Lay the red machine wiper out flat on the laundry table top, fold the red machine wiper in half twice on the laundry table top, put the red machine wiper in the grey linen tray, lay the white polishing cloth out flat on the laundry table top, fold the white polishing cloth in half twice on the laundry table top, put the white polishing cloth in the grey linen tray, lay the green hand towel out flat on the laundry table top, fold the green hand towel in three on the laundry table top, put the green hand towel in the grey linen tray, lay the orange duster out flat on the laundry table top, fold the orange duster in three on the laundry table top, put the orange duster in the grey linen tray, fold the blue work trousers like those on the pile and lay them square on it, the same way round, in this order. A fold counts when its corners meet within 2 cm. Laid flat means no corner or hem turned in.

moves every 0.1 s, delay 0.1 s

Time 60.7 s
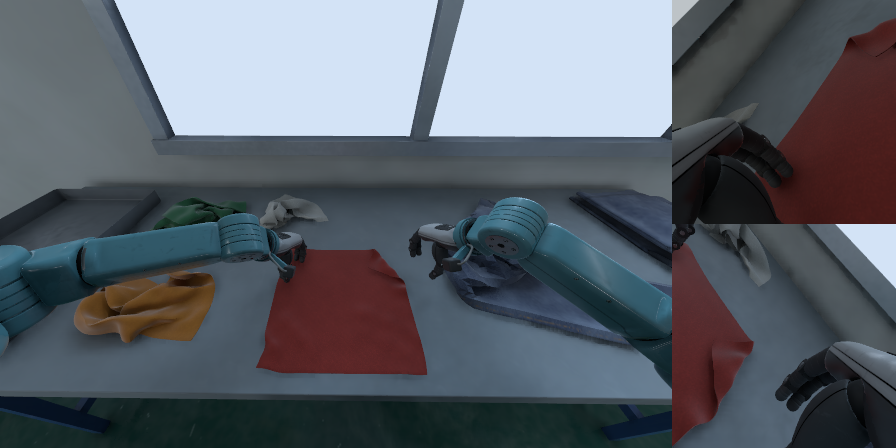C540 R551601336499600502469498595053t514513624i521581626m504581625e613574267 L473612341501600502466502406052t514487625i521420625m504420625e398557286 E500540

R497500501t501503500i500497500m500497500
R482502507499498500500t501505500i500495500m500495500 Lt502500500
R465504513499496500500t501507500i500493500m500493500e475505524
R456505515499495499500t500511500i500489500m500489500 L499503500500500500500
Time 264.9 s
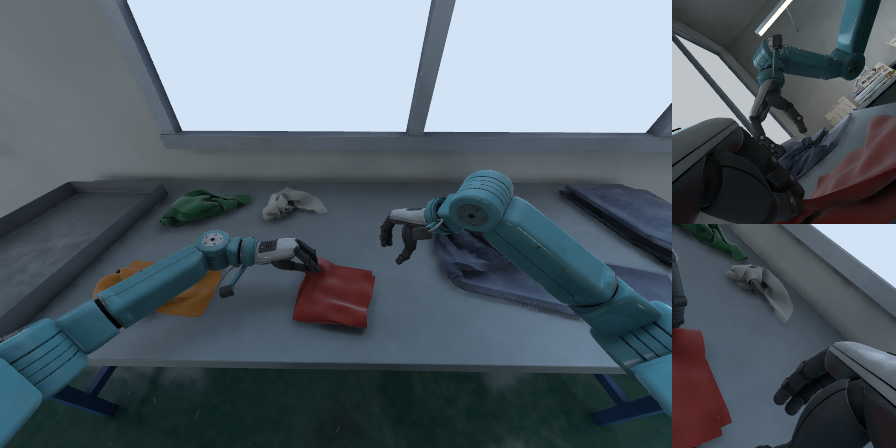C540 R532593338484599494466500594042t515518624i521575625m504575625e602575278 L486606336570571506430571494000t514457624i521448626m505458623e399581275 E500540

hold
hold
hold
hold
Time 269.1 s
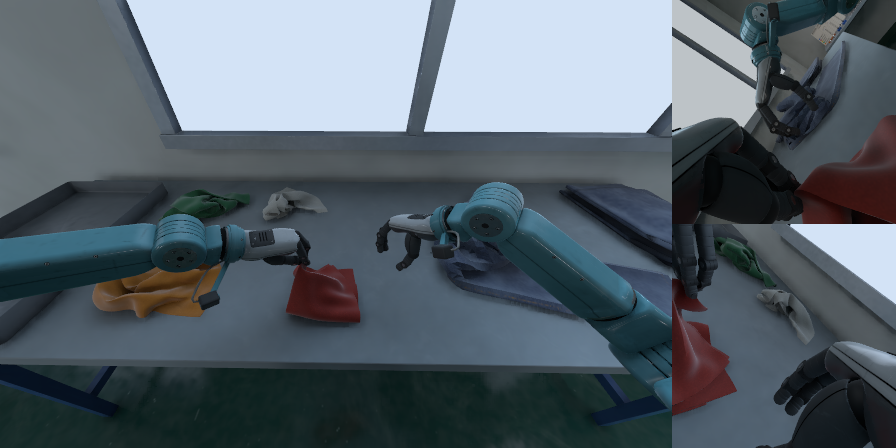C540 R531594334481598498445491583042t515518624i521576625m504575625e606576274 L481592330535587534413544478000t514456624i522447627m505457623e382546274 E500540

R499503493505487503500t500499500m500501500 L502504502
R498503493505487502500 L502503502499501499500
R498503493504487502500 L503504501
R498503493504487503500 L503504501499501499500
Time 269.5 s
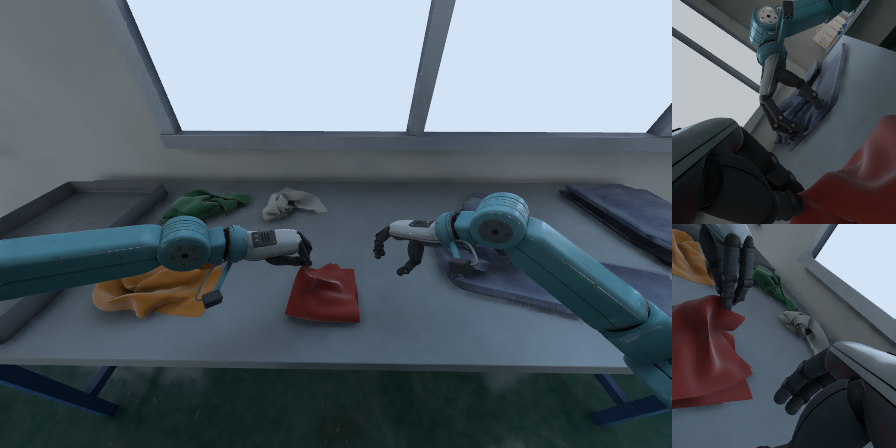C540 R530595332477597500431484570043t515518624i521576625m504576625e608577271 L482593331537587532413544479000t515456624i522447627m505457623e383547275 E500540

R498503492504487503500i500501500 L502503502
R498503492504487503500 L501502502500501500500
R498503494504487503500 L502503501499502499500
R498504494504488502500 L502504501
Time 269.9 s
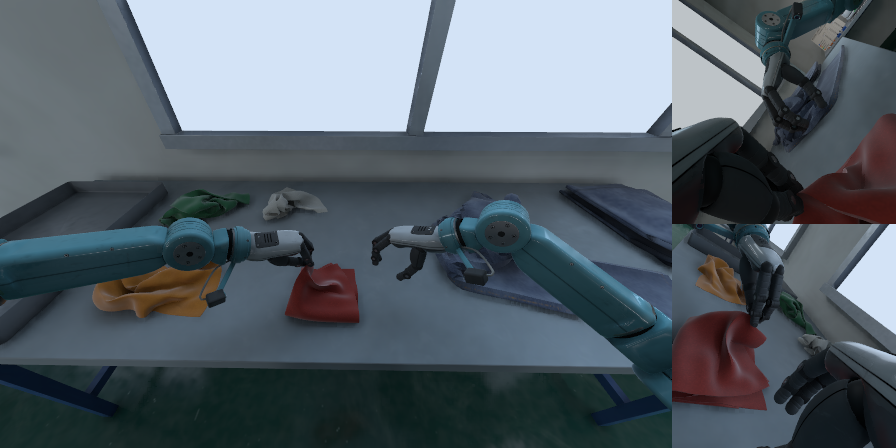C540 R529596328473596502419477554044t515518624i521576625m504576625e610578268 L483595331537587531413545479000t515457624i521446627m505458623e384547276 E500540

R498503494504488502500t500499500m500501500 L501504502499501499500
R498502493504487503500 L501503502
R498503493504487503500 L502504502499501499500
R498504493504487502500 L502504502
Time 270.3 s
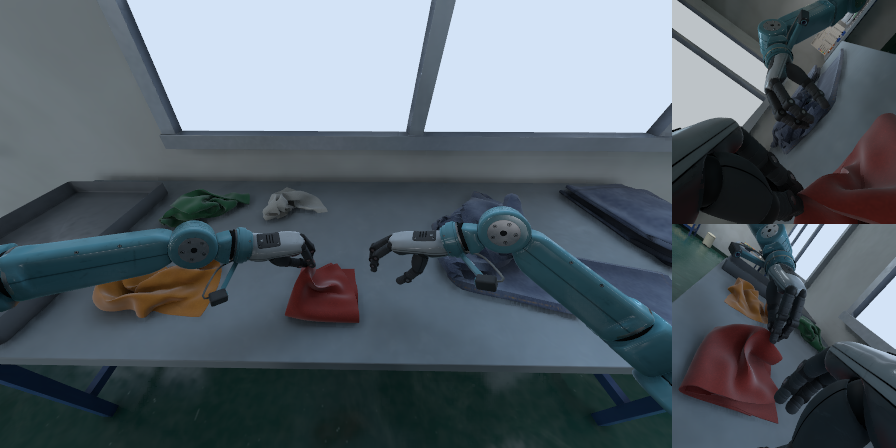C540 R528598325469595502411470535045t515517624i521577625m504577625e610580267 L484596332539587529413546480000t515457624i521446627m505458623e385551277 E500540

R498503493504487502500t500499500i500501500 L502503502499501499500
R498503493504487503500 L502503501
R498503493504487503500 L502504501499501499500
R498504493504487502500 L502504501
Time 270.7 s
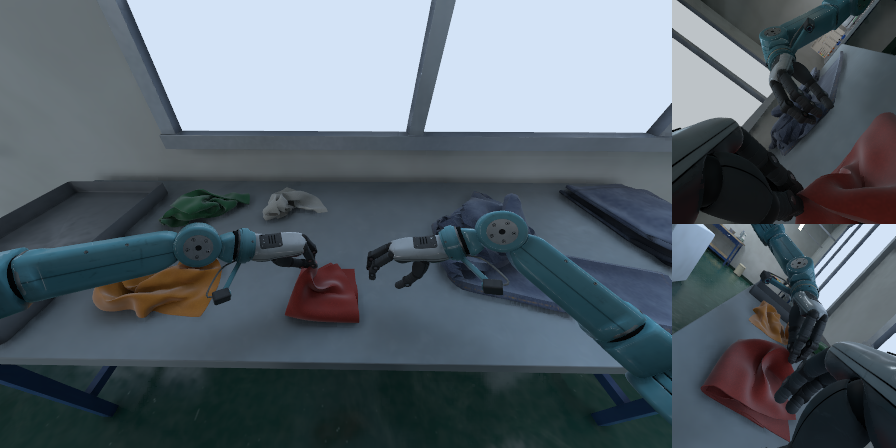C540 R527599323465594502408465518046t515516624i521577625m504577625e609581267 L485598332541587528414546481000t515457624i521446627m505458623e386553277 E500540

R497504493504488502500 L502504501500501500500
R498503496503492502500 L501502501500501500500
hold
hold
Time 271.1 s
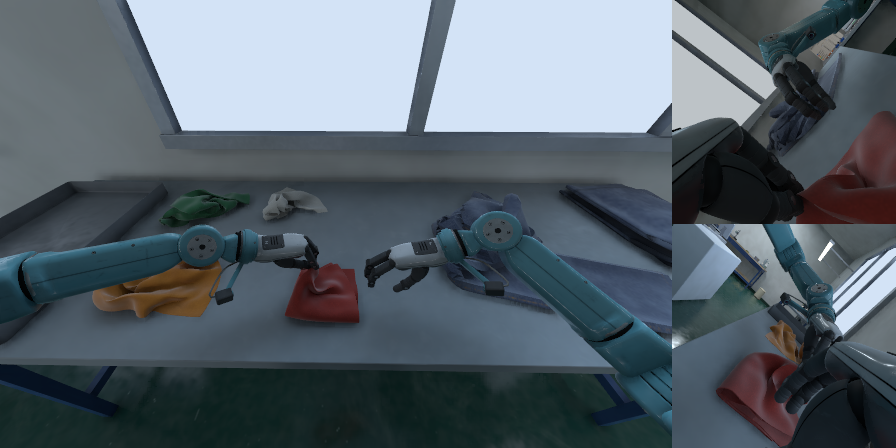C540 R526600321462593502407462503046t515516624i521577625m504577625e607583267 L485599333541587527414547482000t515457624i521446627m505458623e387555277 E500540

L500500500
hold
R499499503499502498500 L499498498
R496497510499506496500 L497495496
R493496515499508494500t500501500i500499500 L496494494
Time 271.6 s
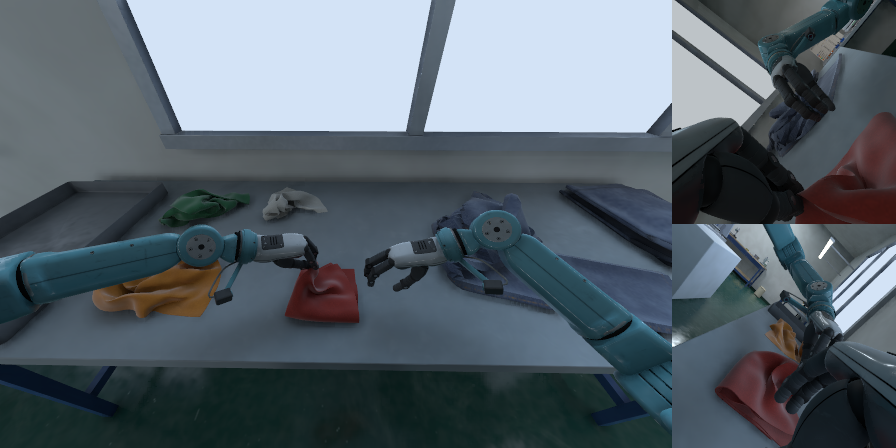C540 R526600322464593502407464505046t515516624i521577625m504577625e607582268 L485598332541587527414547482000t515457624i521446627m505458623e386555277 E500540

R492495517499508493500 L496493493
R493495517499509493500t500502500m500499500 L495493493
R493495516499509494500t501506500i500496500m500498500 L495493493
R493496515499509494500t500502500i500499500m500499500 L495493493
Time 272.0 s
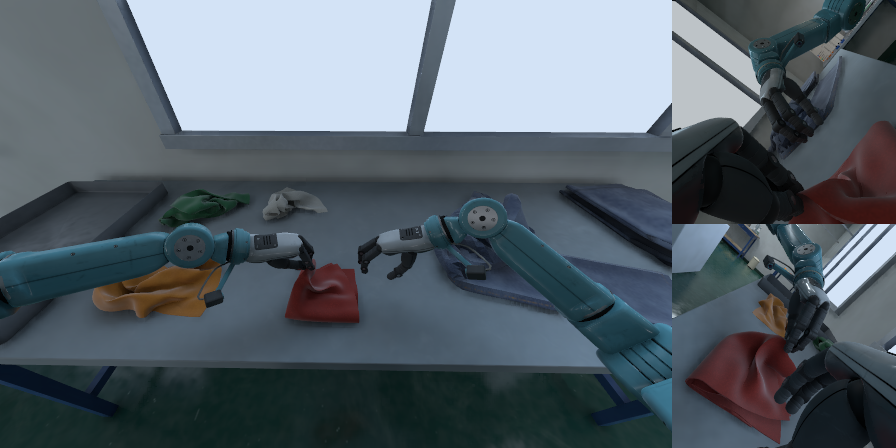C540 R523598329474597504405474519042t515519624i521576625m504576625e603579275 L483595329541587527414547482000t515457624i521446627m505458623e383552274 E500540

R494497516499509493500t500499500 L495493493
R493497517499508493500t500498500i500501500m500499500 L495493493
R493496517499508493500 L496493493e494492495
R492496517499508494500 L495493490
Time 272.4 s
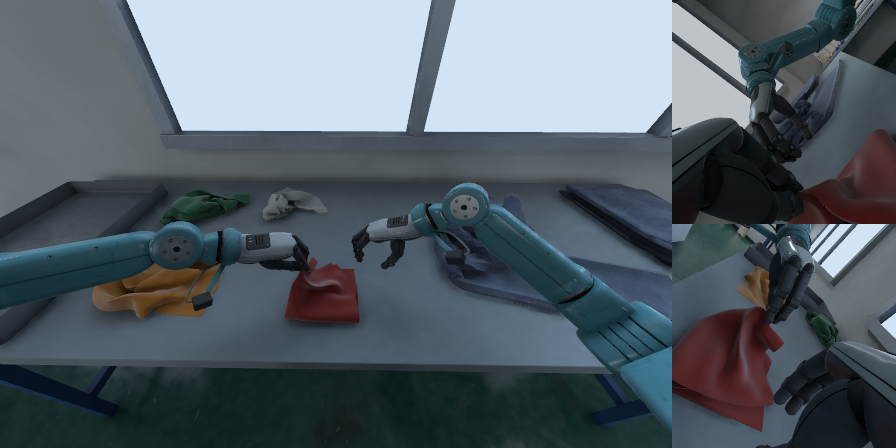C540 R520597336485599505406484531042t515518624i521575625m504575625e598576281 L481592326541587527414547482000t515457624i521446627m505458623e381550272 E500540

R492497516498508494500 L495495486
R492497515498508494500 L494496483
R492498515498508494500 L494496482
R491498516498508494500 L495496482
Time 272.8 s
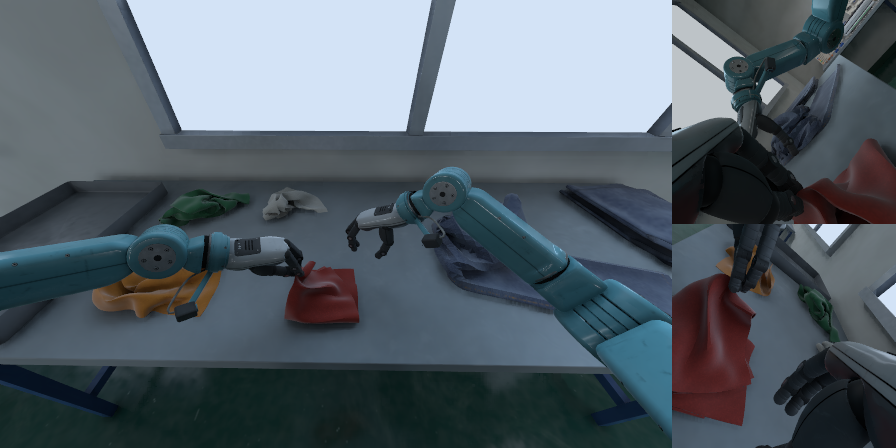C540 R518595342493600503409492541042t515518624i521575625m504575625e593573285 L479590320541587527414547481000t515457624i521446627m505458623e378548269 E500540

R491498516498508494500 L495496482
R493498512498507496500 L496498486
R497498506 L498499493
hold
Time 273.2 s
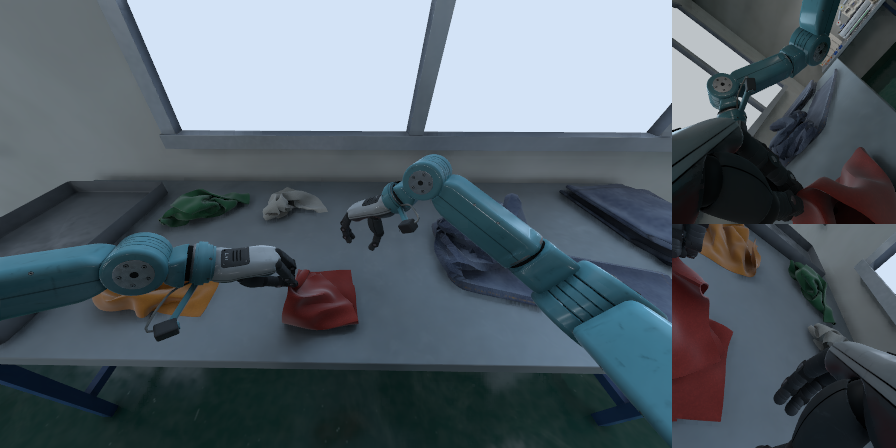C540 R515595348500600500413500550042t515518624i521575625m504575625e586569291 L477589314541587527414547482000t515457624i521446627m505458623e375546264 E500540

hold
hold
R508497500496502503500t500499500m500501500 L502492502500502500500
R515493499492504506500t500498500i500501500m500502500 L503485504500504501500
R520491499491506507500 L504481505500505501500
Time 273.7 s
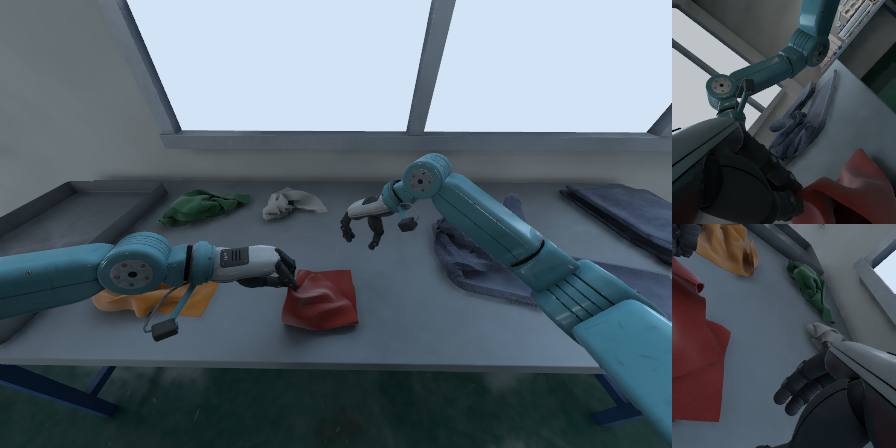C540 R517594348497600496414500552042t515518624i521575625m504575625e587569290 L477587314542587526413547483000t515457624i521446627m505458623e375545264 E500540

R519491499491506507500t500498500i500502500m500502500 L504480505500505501500
R519490500490506507500e512495496 L504480505499505501500e505492509
R519490500490506507500t500498500i500502500m500502500 L504481506499505501500
R520490500491506507500 L504482506500505501500
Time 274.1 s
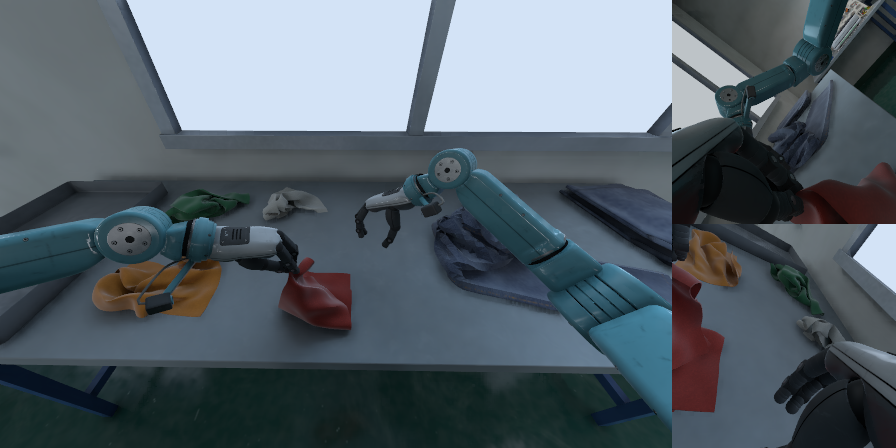C540 R523590347487598485419499558046t515516624i521577625m504577625e591568289 L479580316542588523412545489000t515457624i521446627m505458623e377544267 E500540

R519492499490505507500t500498500i500502500m500502500 L504482506500505501500
R519491500490506507500m500501500 L503482506500504501500
R518491500491506508500t500498500i500502500m500501500 L504482506500504501500
R519491499491506508500m500501500 L505481505500505501500
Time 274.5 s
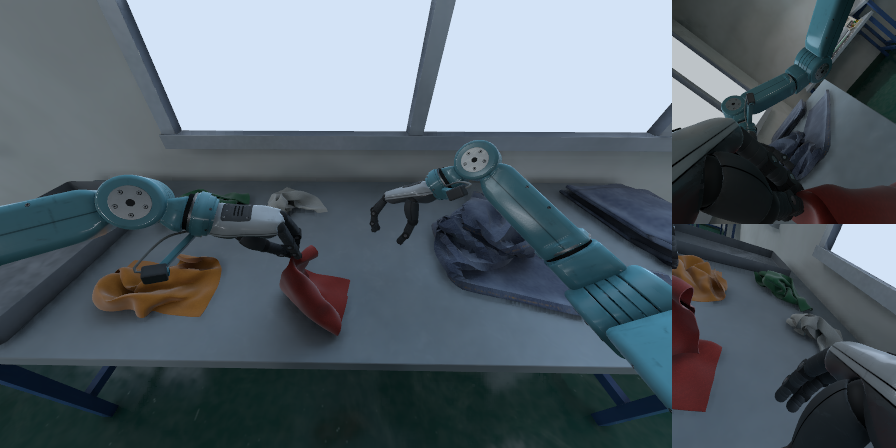C540 R531586346476593473424499565050t515514624i521579625m504579625e595567287 L480572319542589520410544495000t515457624i521446627m505458623e379542270 E500540

R518491499491506507500 L506480505500505501500
R514489500491505508500 L506475506501506501500
R509487502491505509500 L507470507501507500500e512488513
R506486502492506510500 L507467507502508500500
